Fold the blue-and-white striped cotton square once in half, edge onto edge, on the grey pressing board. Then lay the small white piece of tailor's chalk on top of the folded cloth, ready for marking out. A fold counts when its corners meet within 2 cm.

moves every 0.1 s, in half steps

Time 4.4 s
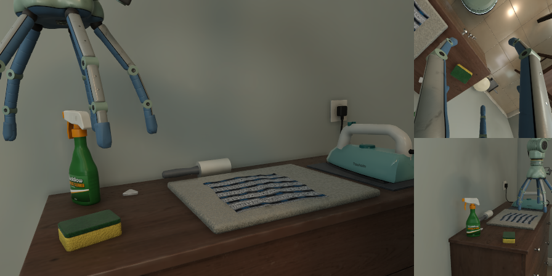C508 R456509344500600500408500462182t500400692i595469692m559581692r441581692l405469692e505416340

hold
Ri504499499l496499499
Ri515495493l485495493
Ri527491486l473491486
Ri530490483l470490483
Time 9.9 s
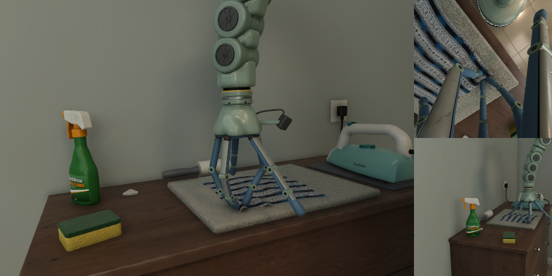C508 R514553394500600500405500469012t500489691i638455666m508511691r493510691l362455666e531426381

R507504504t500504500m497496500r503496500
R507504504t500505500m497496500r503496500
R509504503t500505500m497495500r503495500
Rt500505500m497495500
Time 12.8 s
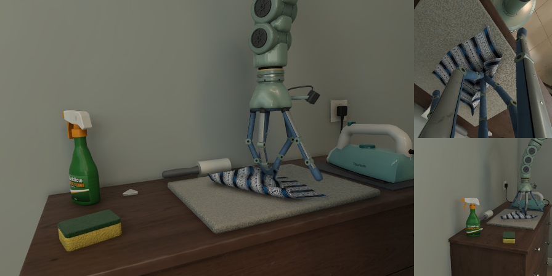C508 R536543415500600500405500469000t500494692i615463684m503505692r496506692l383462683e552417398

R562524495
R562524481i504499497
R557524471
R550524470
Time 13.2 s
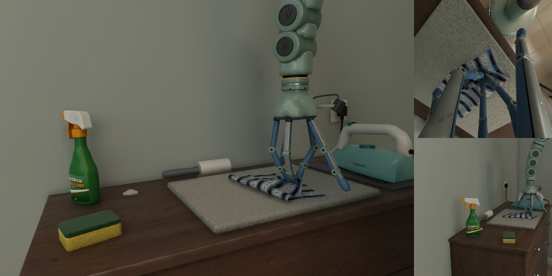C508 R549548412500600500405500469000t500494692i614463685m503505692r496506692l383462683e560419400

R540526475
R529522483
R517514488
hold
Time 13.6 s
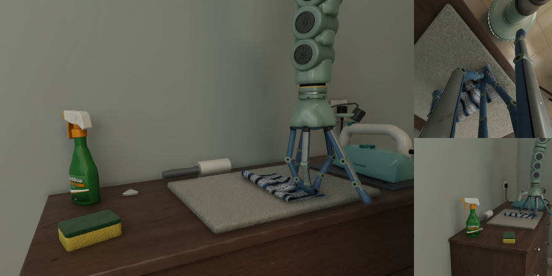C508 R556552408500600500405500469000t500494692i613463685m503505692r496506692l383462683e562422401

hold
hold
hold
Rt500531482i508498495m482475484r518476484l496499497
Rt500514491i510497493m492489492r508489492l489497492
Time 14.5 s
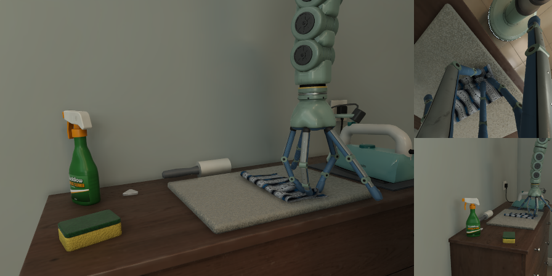C508 R556553408500600500405500469022t500483691i631457672m510514691r490514691l369457672e562422401

Rt500498501i507498493l493498493
Rt500501500l495498495
Rm499499500l496499496
hold
R501500501
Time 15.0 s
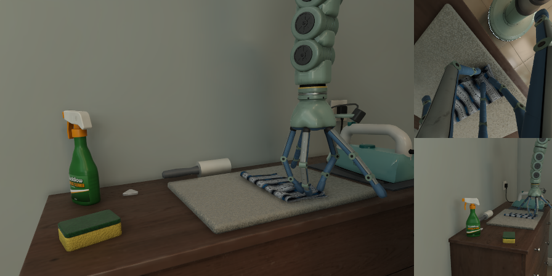C508 R556553408500600500405500469027t500481692i638455665m512516691r488516691l366456669e562422401

Rl495498495
hold
hold
R507500501
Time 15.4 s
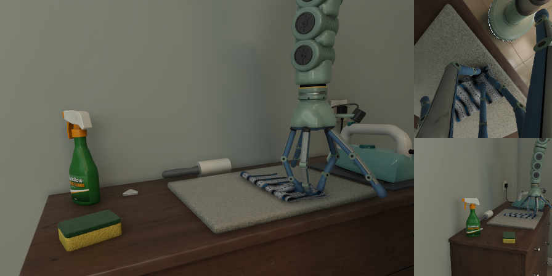C508 R556553408500600500405500469026t500481692i638455665m511515691r488516691l363456667e562422401

R513500504
R516500507
R514498505
R514496502
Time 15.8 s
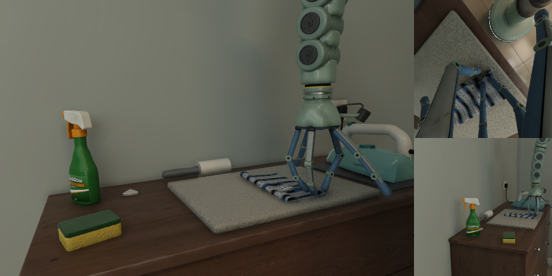C508 R559552409500600500405500469026t500481692i638455665m511515691r488516691l363456667e565422402

R516494501
R516496501
R515500498
R513504498
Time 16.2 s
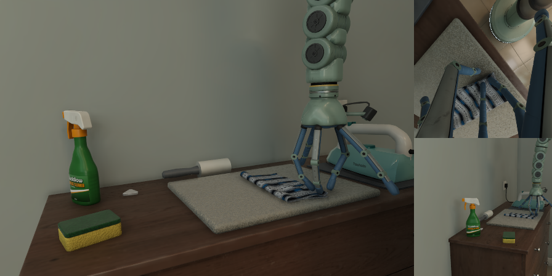C508 R562552409500600500405500469026t500481692i638455665m511515691r488516691l363456667e567421402

R510506498
R507506498
hold
R501492499
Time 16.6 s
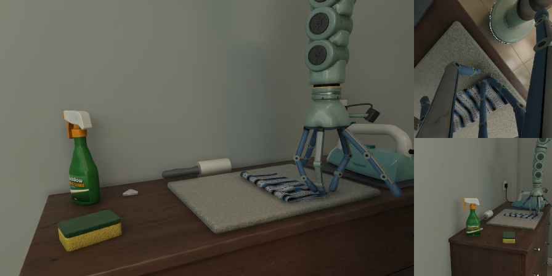C508 R563553409500600500405500469026t500481692i638455665m511515691r488516691l363456667e568422403

R500480500
R497464500
R492450500
R483444501
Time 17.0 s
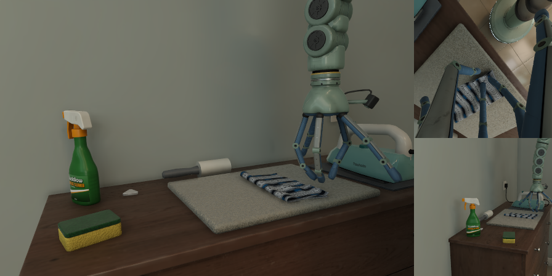C508 R562544409500600501405500469026t500481692i638455665m511515691r488516691l363456667e569415401

R476448502
R482466502
hold
hold
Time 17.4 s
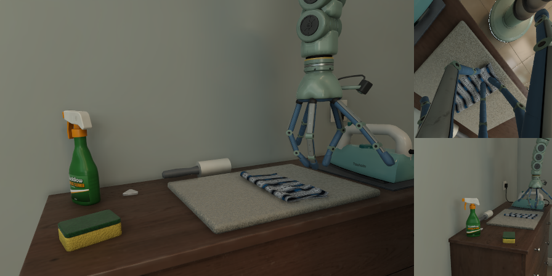C508 R559538409500600500405500469026t500481692i638455665m511515691r488516691l363456667e569409398

hold
Rt500499500m501501500
Rt500488504i494502506m507510504r493509504l503501503
Rt500467506i481506515m522531507r478530507l517505513
Rt500441504i467511522m537551504r463550504l529509519
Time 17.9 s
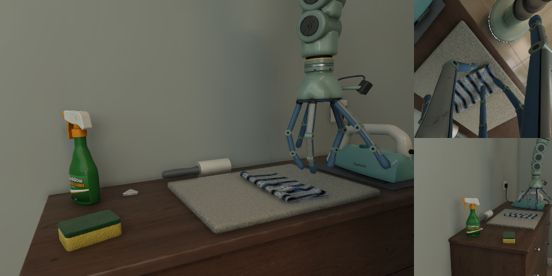C508 R559538409500600500405500469073t500458697i627459675m525535698r475535697l373459676e569409398

Rt500438497i464512520m539554496r461554496l533511519
Rt500454494i475508512m527537493r473537493l526508512
Rt500477494
hold
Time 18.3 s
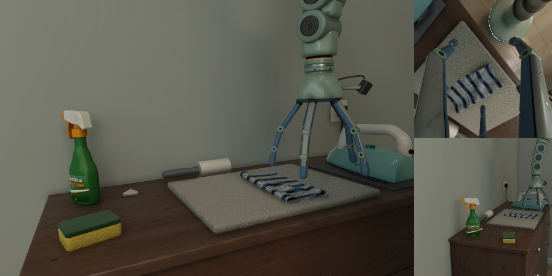C508 R559538409500600500405500469182t500401692i596469691m559581692r441581692l404469691e569409398

Rt500497499
Rt500499500
Rt500503499i498501499m500500499r500499499l501500499
Rt500510503i489504503m493491503r507490503l511503503
Rt500521506i481506505m488484505r512484505l519506505
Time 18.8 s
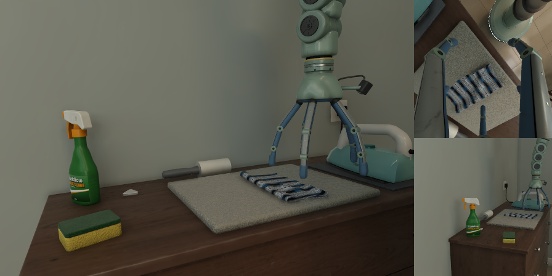C508 R559538409500600500405500469182t500403691i592470691m558579692r443579692l407470692e569409398

Rt500521506i481506505m488484505r512484505l519506505
Rt500521505i481506504m488484504r512484504l519506504
Rt500528502i481506503m488484503r512484503l519506503
Rt500529500i481506502m488484502r512484502l519506502
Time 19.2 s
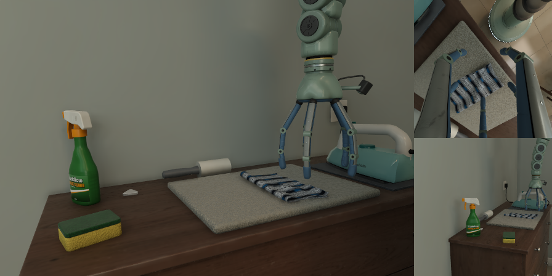C508 R559538409500600500405500469128t500432699i568478697m542558698r458557698l432478698e569409398

Rt500529498i481506501m488484501r512484501l519506501
Rt500528496i481506500m488484500r512484500l519506500
Rt500528494i481506499m488484499r512484499l519506499
Rt500527492i481506498m489485498r511485498l519506498
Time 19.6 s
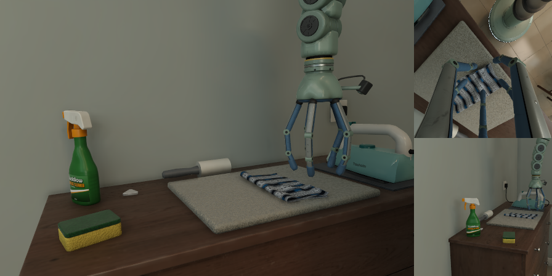C508 R559538409500600500405500469068t500472695i544486698m527537699r473537699l456486698e569409398

Rt500526490i482506497m492488498r508489498l518506497
Rt500525488i482506496m494491497r506492497l518506496
R496498502t500524487i484505496m495494497r505494497l516505496
R475494507502508504500t500523485i488504496m496495497r504495497l512504496
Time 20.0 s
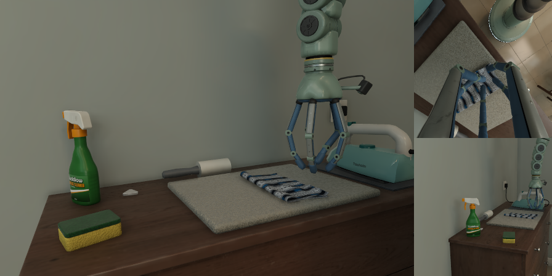C508 R559538409500600500405500469031t500505680i521493694m517524695r482524695l479493694e569409398

R447488513502516510500t500521484m496495497r504495497
R423484521503522514500t500520482m497496497r503496497
R409480527505528515500t500518481
R405480526505530515500t500515483
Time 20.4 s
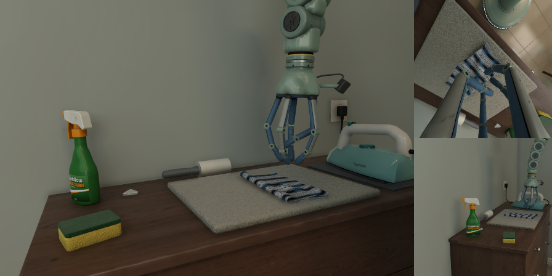C508 R544535414492600503402493484040t500533659i515495691m514519692r487519691l485495692e564408397

R402482523506530517500t500514478
R400484527505530518500t500509490
R400484527505528518500t500503495
R402486526505530518500t500499498
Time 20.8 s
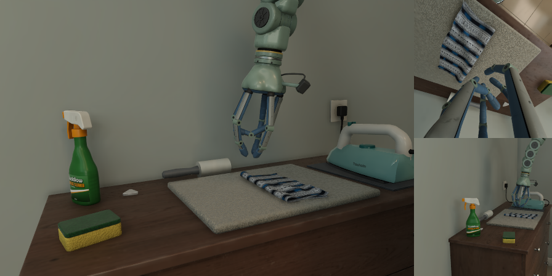C508 R522531419482598509402482505049t500546641i515495691m513518691r487518691l485495692e555408394

R400486527508530518500t500499499
R402492526508530518500t500500498
R402496526506530520500t500500498
R402496526505530518500
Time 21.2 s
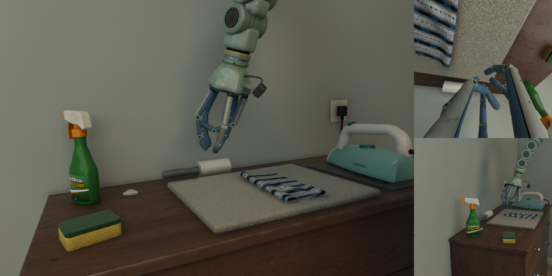C508 R500529426474595519408469526048t500545639i515495691m513518691r487518691l485495692e543412390

R402496526506530517500t500500498
R400496527508530518500t500500498
R400498527508528518500t500500498
R400498527506528520500t500500498
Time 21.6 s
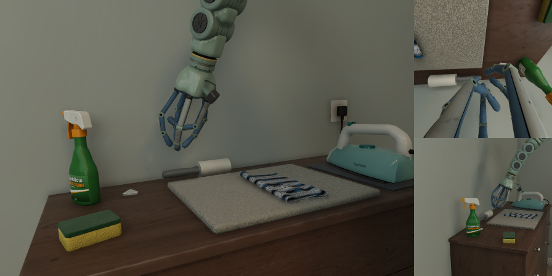C508 R479528432468590529420458543048t500545636i515495691m513518691r487518691l485495692e532419386

R398500525506530520500t500500498
R398498525505530518500t500500498
R400500525505528518500t500500497
R410500526506526517500
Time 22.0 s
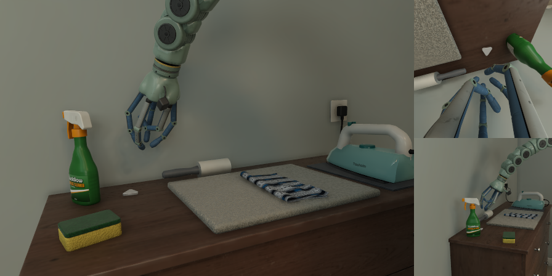C508 R457527437465586538436449557048t500545633i515495691m513518691r487518691l485495692e523433385

R423500524508524515500t500500497
R437500521507520512500e463566484
R453502519506516508500t500500497
R473502511506508505500
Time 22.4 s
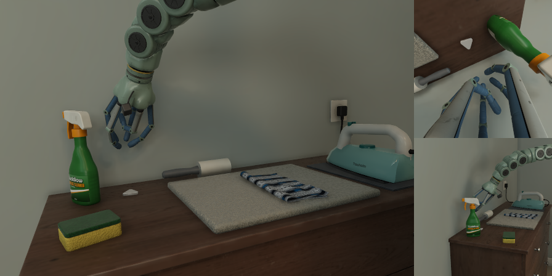C508 R443527441465582546450442564048t500545630i515495691m513519691r487518691l485495692e516449382

Rt500500497
R499496504e496486496
Rt500500498
R501500501500500500500t500500498
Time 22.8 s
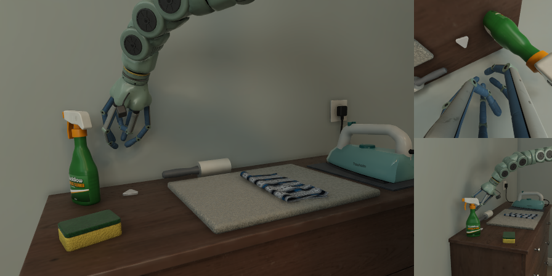C508 R441527442464580547451440564048t500545627i515495691m513519691r487518691l485495692e514449381

Rt500500498
R500502500t500500498
R497510500t500500498e500512500
R499522501t500500498e500524500
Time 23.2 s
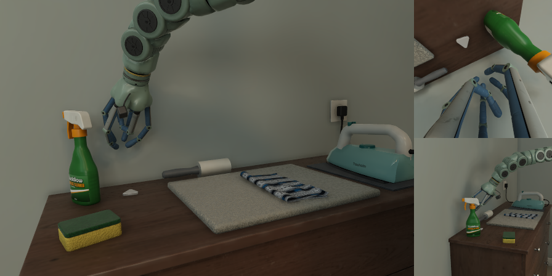C508 R442527442464580547451441564048t500545625i515495691m513519691r487518691l485495692e514450381

R500538500t500499498e500538500
R500546500t500499498e500546500
R500548500t500499498e500546500
R500544500t500500497e500542500
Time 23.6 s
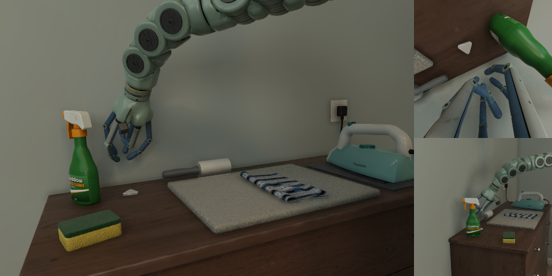C508 R442537442464580547451441564047t500544622i515495691m513519691r487518691l485495692e514459381

R500546500e500546500
R500544500t500500497e500546500
R500538500e500538500
R500526500t500499498e500524500
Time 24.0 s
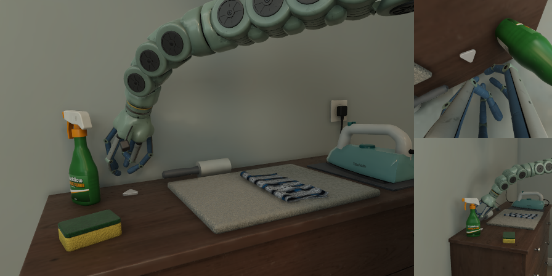C508 R442546442464580547451441564047t500544619i515495691m513519691r487518691l485495692e514468381

R500530500t500499498e500528500
R499534499t500499498e500534500
R500524500t500499498
R500508500t500499497e500508500
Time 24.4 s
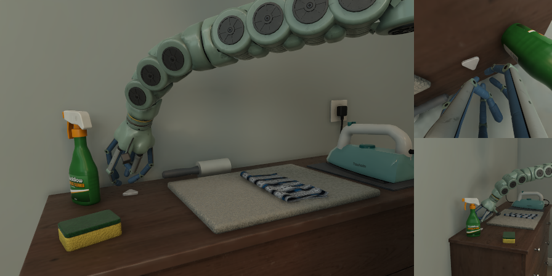C508 R442552442464580547451441564047t500543616i515495691m513519691r487518691l485495692e514474381

hold
Rt500500497
Rt500499497
hold
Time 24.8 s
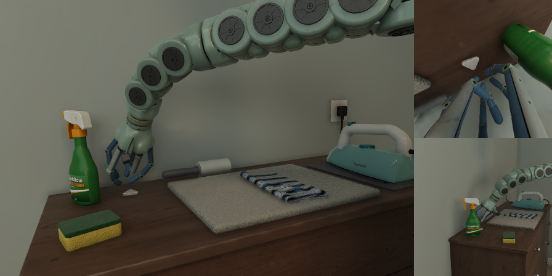C508 R442552442464580547451440564046t500542613i515495691m513519691r487518691l485495692e514474381

R500504500t500499498
R503514500t500499497
R504524498499502499500
R501526499t500499497
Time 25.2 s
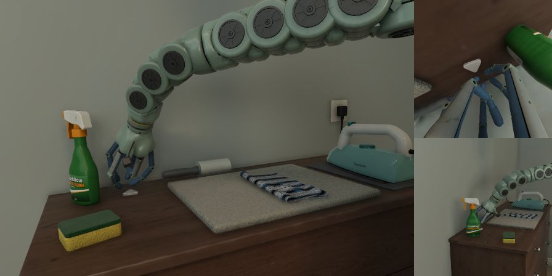C508 R442555442464581547451441564045t500540609i515495691m513519691r487518691l485495692e514477381

R500520500t500499498
Rt500499498
hold
Ri501500501l498500501
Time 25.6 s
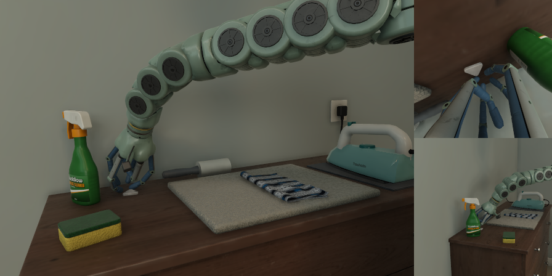C508 R442557442465581547451441564044t500539607i514495691m513519691r487518691l486495691e514479381

Ri502499501
R503504497499500499500l497499501
R508502488493500496500i503499501
R516500480488500492500l496499501
R518500475487500491500i504499501
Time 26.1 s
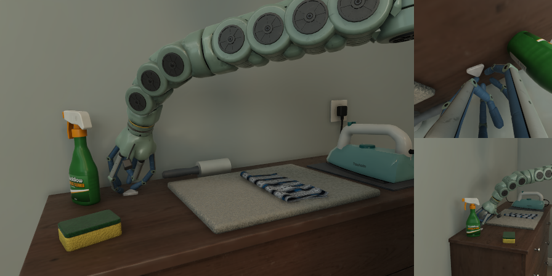C508 R443557441466583545450444566044t500539607i515495692m513519691r487518691l485495691e515477382

R516502474488500489500
R517502470487500491500
R523502464485500489500
R528502461483500486500t500499499i499500500l501500500
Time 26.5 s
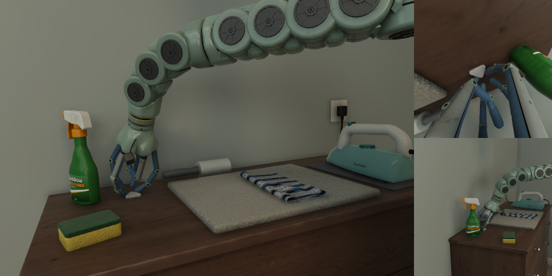C508 R447557434472588537447453571044t500539607i516495691m513519691r487518691l484495691e515474382

R528502455481500485500i498501500l502501500
R531502452481500485500i497501500l503501500
R532500451483500486500
R532500451483500486500i500500501l500500501
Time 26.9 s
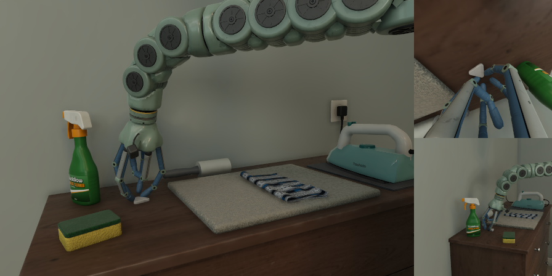C508 R455557423481595525442469576044t500538606i513496691m513519691r487518691l487496691e515469381

R531502452481500485500i502499501l498500501
R531502452481500485500i503499501l497499501
R530502454483500486500
R527502459484502488500i502499500l498499500
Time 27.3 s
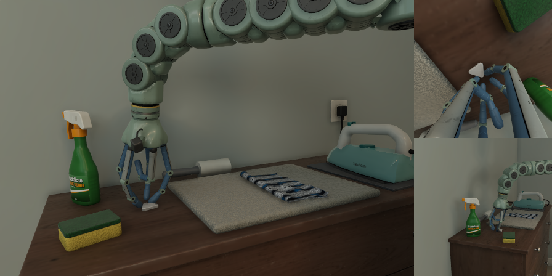C508 R462557412490599513440484578044t500538606i514495692m513519691r487518691l486495692e515467381

R520502467485502489500i503499499l498499499
R515502475488500492500t500499499l497499499
R514500483l498499500
R508494491497500497500i499500500l500500501
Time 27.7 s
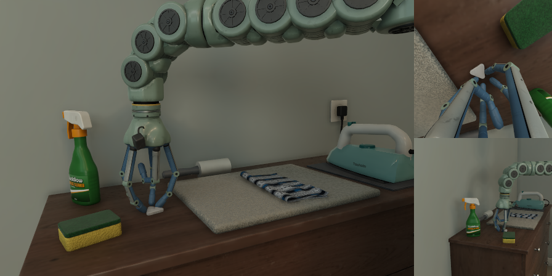C508 R466557406496600505440493580043t500537605i517495691m513519691r487518691l483495691e515467381

R503482497i498501501l502501501
R496470502
R500468500
R500480500
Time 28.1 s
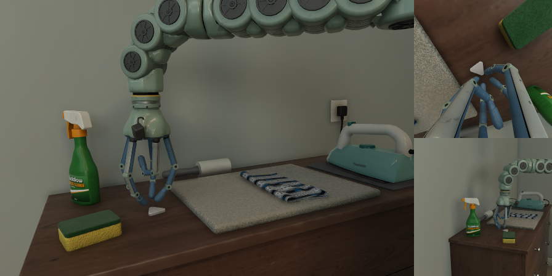C508 R466552405496600505440494580043t500537605i515495692m513519691r487518691l485495692e515464381

Rt500499499
hold
hold
R504496496499500499500t500502524i498501500m495492500r505493500l502501500
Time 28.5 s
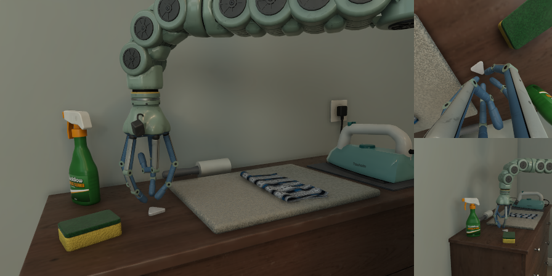C508 R466552405497600505440494580042t500536604i515495692m513519691r487518691l485495692e515464381

R508496491497500497500t500484562i503499500m498497500r502497500l497499500
R511498488496498496500t500447580i509497500m502503500r498503500l491497500
R511506488493498496500t500438559i515495500m508511500r493510500l485495500
R510514490t500453528i514495500m508511500r492511500l486495500
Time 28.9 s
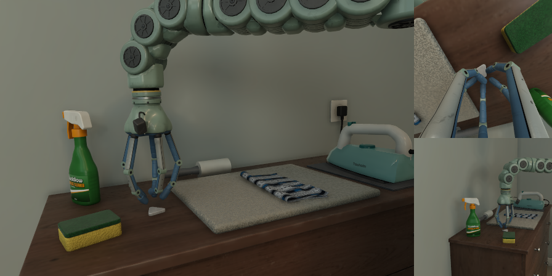C508 R468552403499600501439498579025t500492685i522493692m514519691r486519691l478493692e515464381

R507518493497500497500t500476507
R504520496t500489502
R500524497t500493498
R500520500
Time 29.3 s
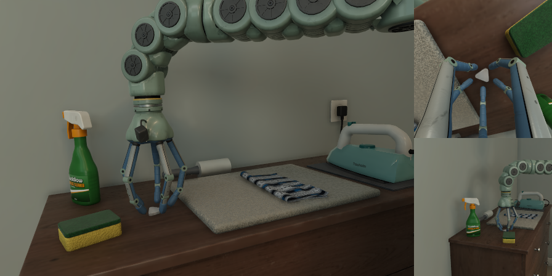C508 R469556402500600500439500579053t500468692i531490692m519526691r481526691l469490692e515466382

R500516500
R500510500
hold
hold
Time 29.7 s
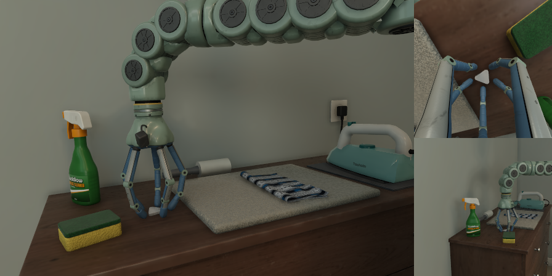C508 R469557402500600500439500579053t500467692i531490691m519526691r481526691l469490692e515468381

Rt500506500i494502500m497496500r503496500l506502500
Rt500512500i489504500m494491500r506491500l511504500
Rt500513500i488504500m493491500r507491500l512504500
Rt500503499i497501499m498497499r502497499l504501499
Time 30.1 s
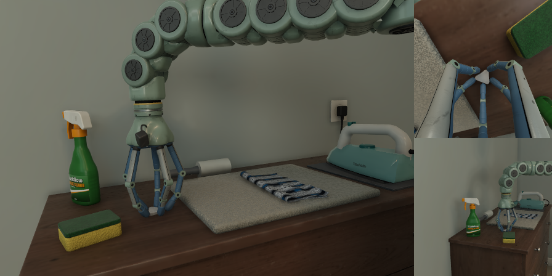C508 R469557402500600500439500579032t500479692i524492692m513518691r487518691l476492692e515468381

Rt500503498i493502497m497496498r503496498l508502497
Ri493502497m497496498
hold
Rr502497499
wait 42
R500500500
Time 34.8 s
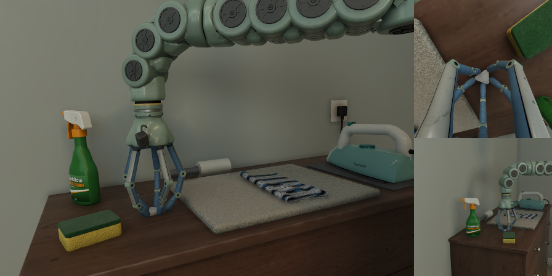C508 R469558402500600500439500579029t500481690i524492691m513517690r487518690l476492691e515468381

R500494500
R500488500
R500480500
R501474501
